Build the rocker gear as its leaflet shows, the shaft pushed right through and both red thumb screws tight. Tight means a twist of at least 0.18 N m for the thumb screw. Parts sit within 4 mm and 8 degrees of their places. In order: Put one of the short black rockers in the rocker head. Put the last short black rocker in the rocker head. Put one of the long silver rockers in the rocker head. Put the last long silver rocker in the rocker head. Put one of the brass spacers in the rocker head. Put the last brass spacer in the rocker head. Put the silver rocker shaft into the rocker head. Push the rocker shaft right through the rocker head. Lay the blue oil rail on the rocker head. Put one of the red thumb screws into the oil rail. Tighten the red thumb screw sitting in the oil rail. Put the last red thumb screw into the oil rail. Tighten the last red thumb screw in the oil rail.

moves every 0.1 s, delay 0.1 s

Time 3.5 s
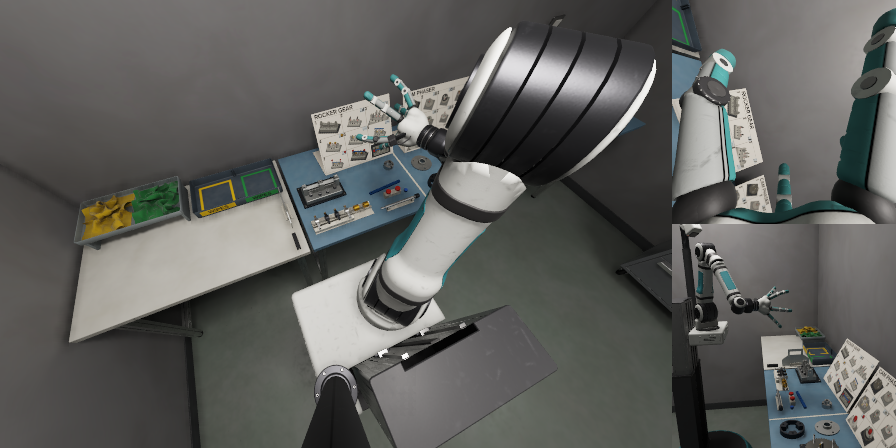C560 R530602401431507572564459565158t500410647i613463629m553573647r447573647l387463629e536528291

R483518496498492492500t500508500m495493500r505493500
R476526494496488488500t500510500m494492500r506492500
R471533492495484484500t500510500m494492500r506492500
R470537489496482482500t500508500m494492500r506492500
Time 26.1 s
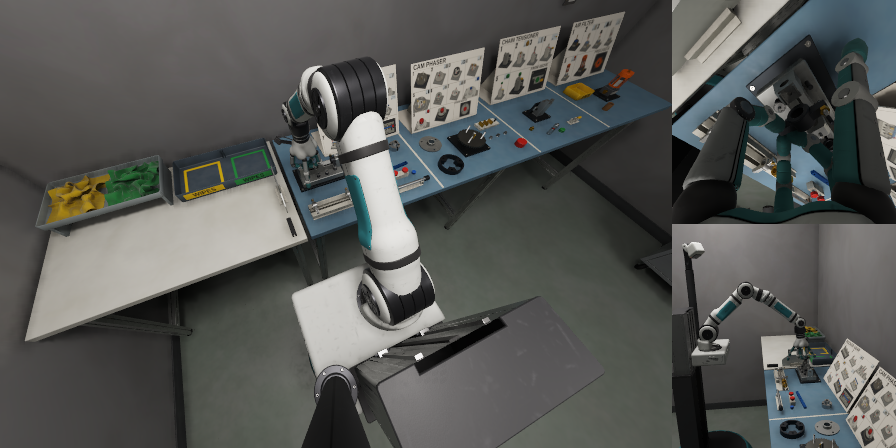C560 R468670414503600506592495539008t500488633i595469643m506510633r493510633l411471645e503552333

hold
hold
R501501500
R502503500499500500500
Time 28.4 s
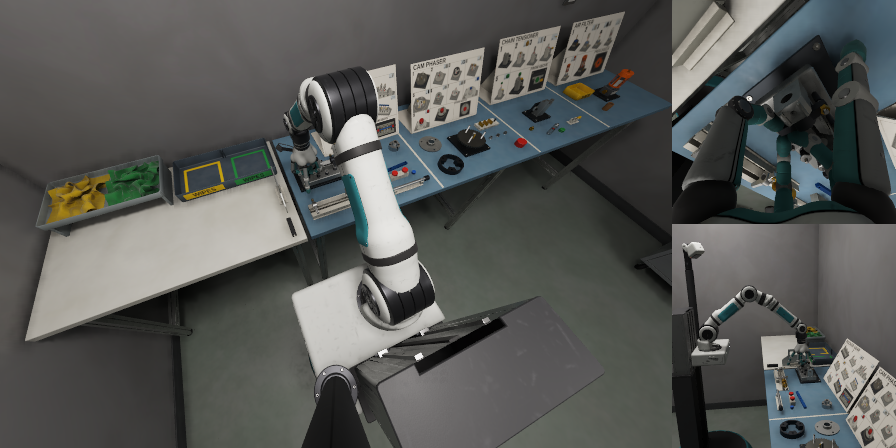C560 R468679414503600503592496538011t500486633i594470644m507511634r492511633l410471645e501557337

Rt500493500i514495490m505505500l484495490
Rt500497500i513496490l487496491
Rl490497492
Ri504499496
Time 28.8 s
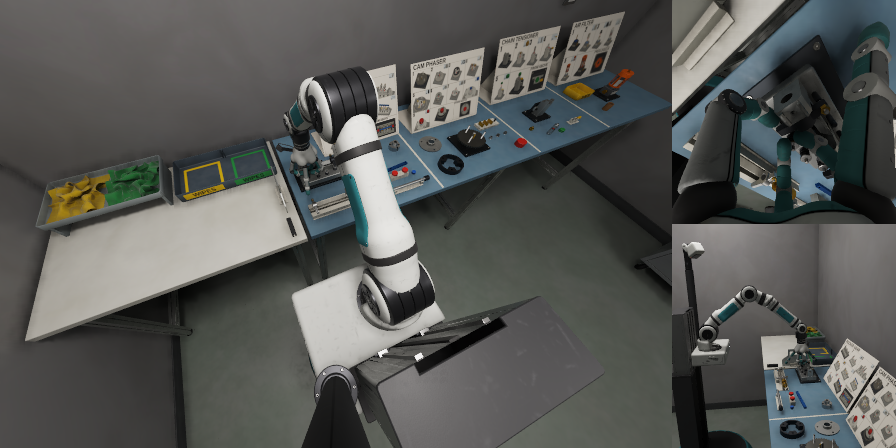C560 R468679414503600503592496538026t500478632i607465634m512517633r488517632l394466635e501557337

Ri503499497l497499498
Ri503499497
Ri503499497l496499497
R501499499i504499496l496498496
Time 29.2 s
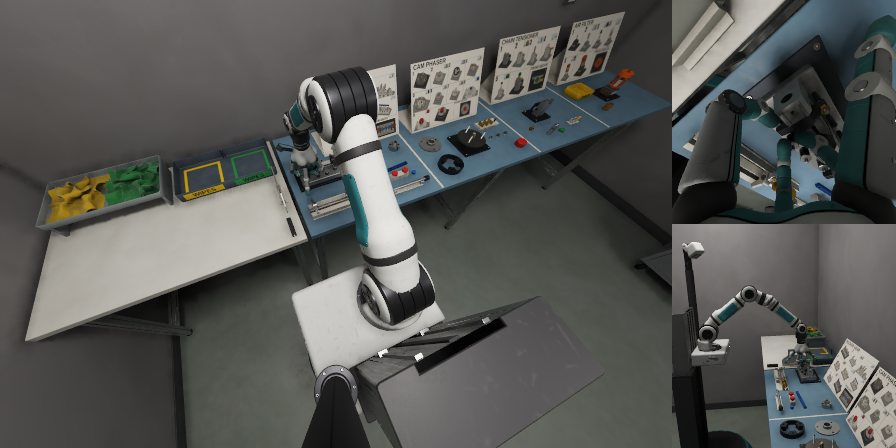C560 R467679414503600503592496538026t500479632i609465632m512517633r488517632l392465633e501557337

hold
R502499498l497499497
hold
hold
hold
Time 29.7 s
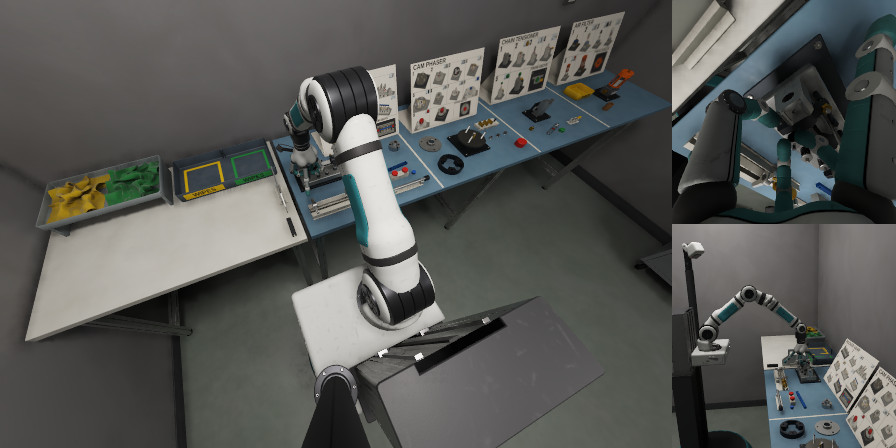C560 R468679413503600503592496538026t500479632i610465632m512517633r488517632l389464631e501556337

R501498499
R501495498
R502490496
R503484494
R505477492
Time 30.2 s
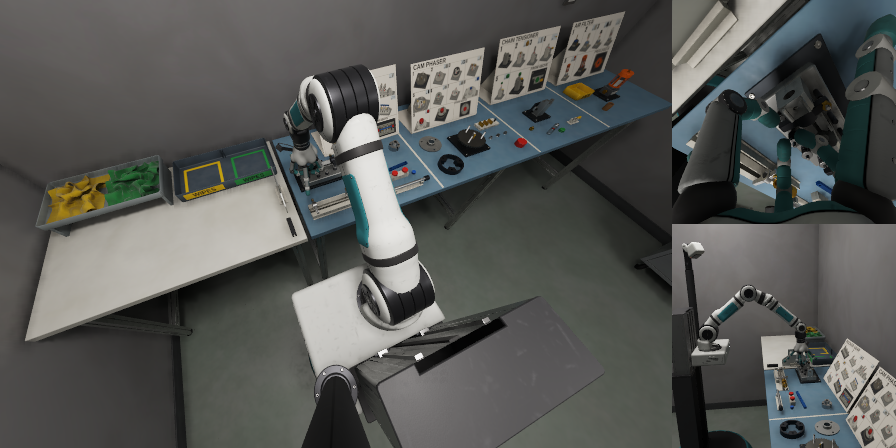C560 R468677413503600503592496538026t500479632i610465632m512517633r488517632l388464630e501555336

R505474490
R505478491
R503485494
hold
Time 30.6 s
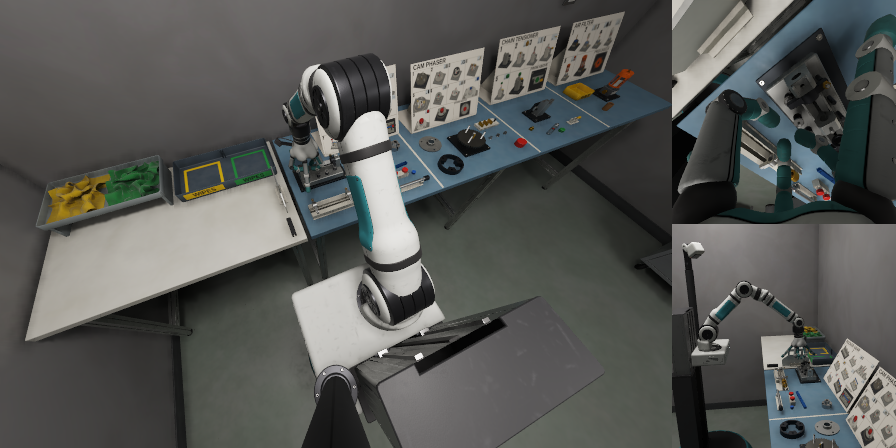C560 R469668409503600503592496538026t500479632i610465632m512517633r488517632l388464630e504549330

R502498499
hold
hold
Rt500500501r500500501
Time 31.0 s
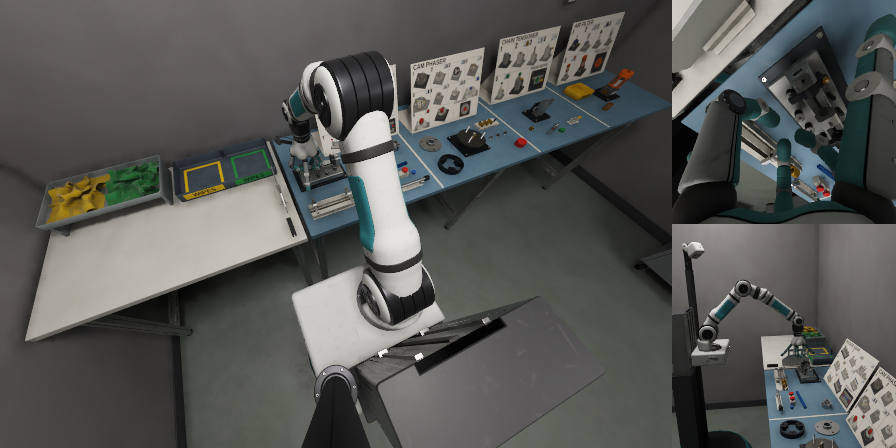C560 R470666409503600503592496538026t500479632i610465632m512517633r488517632l388464630e504548329

Rt500492507m505507506r495506507
Rt500473515m517524515r483524516
Rt500447515m530542515r470542515
Rt500445507m531543508r469543508
Rm525534498r475534498
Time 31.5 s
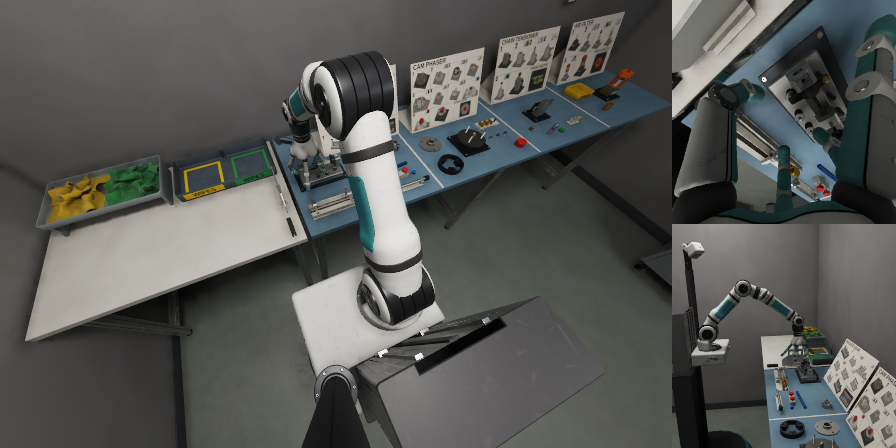C560 R470666409503600503592496538121t500429650i610465632m539555650r461555651l388464630e504548329

Rt500481496
Rm506508497r494508497
hold
hold
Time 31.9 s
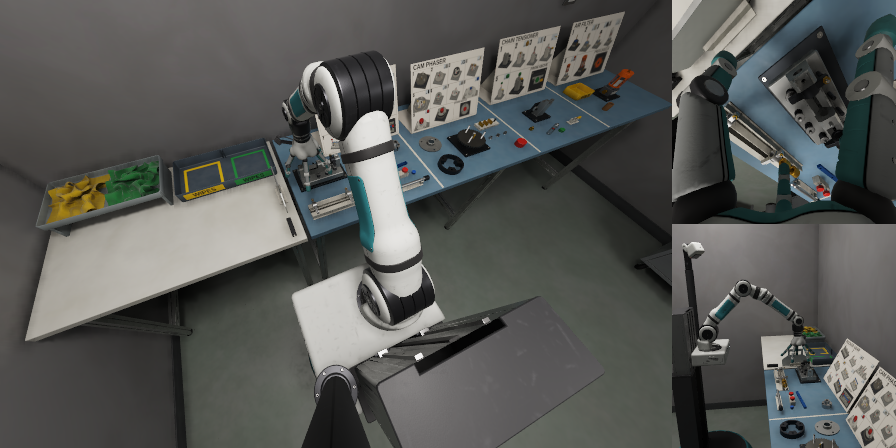C560 R470666409503600503592496538158t500411647i610465632m552572646r448572647l388464630e504548329

R507498496t500510500i503499497m498497500r502497500l499500499
R515498492499500500500t500514500m496494500r504494500
R528498487498500500500t500512500m494492500r506492500
R539499482498500500500t500507500m494491500r506492500l498499498
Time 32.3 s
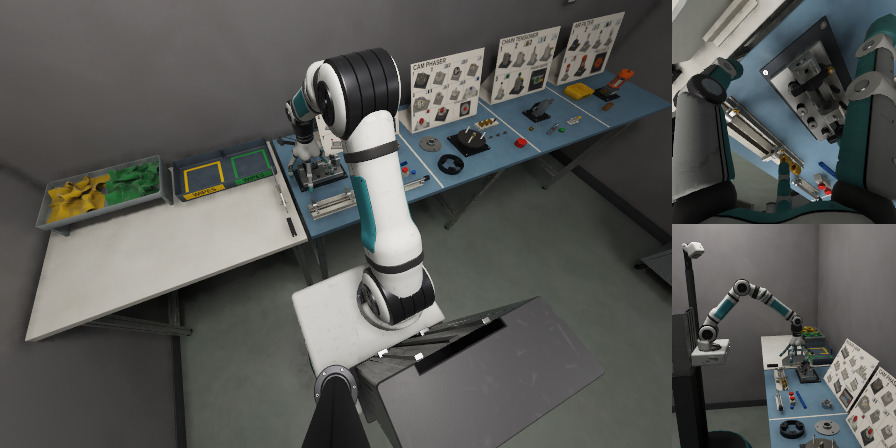C560 R474666406503600502592496538148t500422647i610465632m549568647r451568647l389464631e506547328

R546498479497500500500t500505500m494491500r506492500
R548499477497499500500t500504500m494491500r506492500
R548504477497499500500t500504500m493491500r506491500
R546509478497500500500t500505500m493491500r506491500
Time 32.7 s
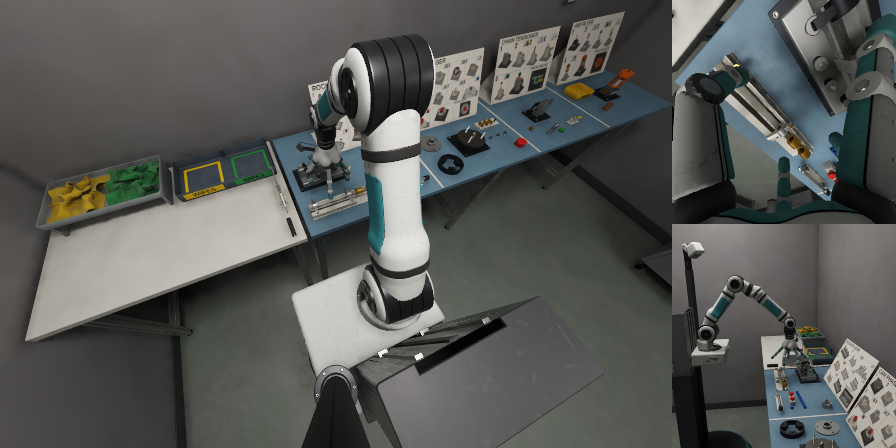C560 R493666397503600498592498539126t500429647i610465632m541557647r458558647l388464630e514541323

R542514480497500500500t500506500m493491500r506491500
R537517482498500500500t500507500m493491500r507491500
R528515486498500500500t500508500m493491500r507491500
R518510491t500508500m493491500r507491500
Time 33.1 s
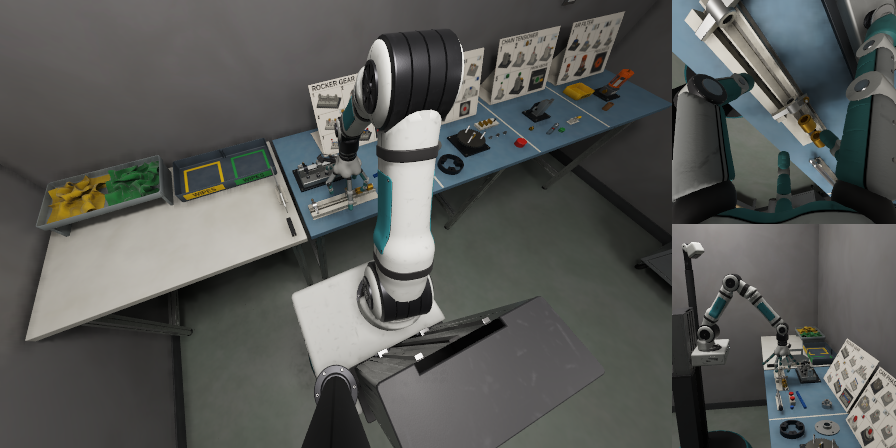C560 R511673389502600495592500539100t500438647i610465632m532545647r467545647l388463630e521539321

R508504496t500508500m493490500r507491500
R503501498t500508500m493490500r507490500
Rt500509500m493490500r507490500
Rt500510500m493491500r507490500
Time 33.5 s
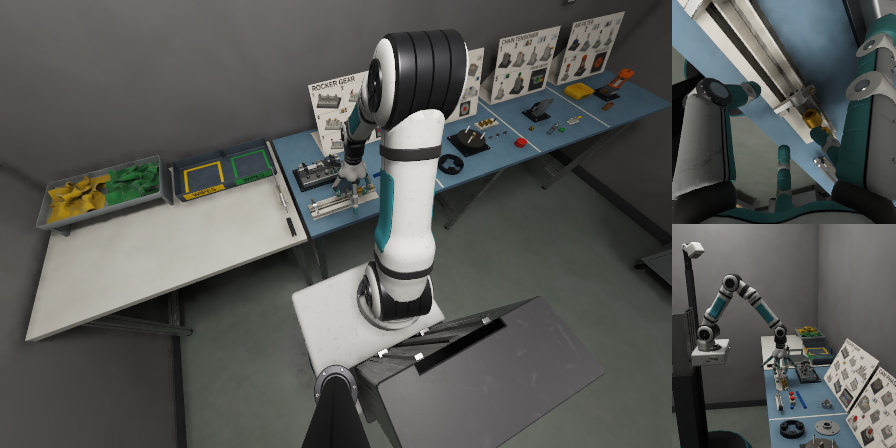C560 R513675388502600494592500539078t500447647i610465632m525535647r474536647l388463630e522539321

Rt500510500m493491500r507491500
Rt500511500m493490500r507491500
Rt500511500m494491500r507490500
Rt500511500m497495500r504495500
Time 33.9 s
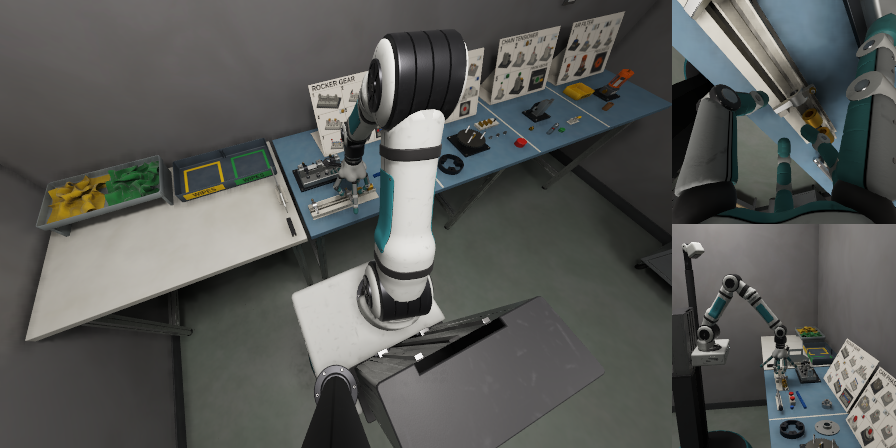C560 R513675388503600494592500539050t500460647i610465632m517524647r482525647l388463630e522539321

Rt500511499m498496499r503495499
Rt500511499
Rt500506500
Rt500504500
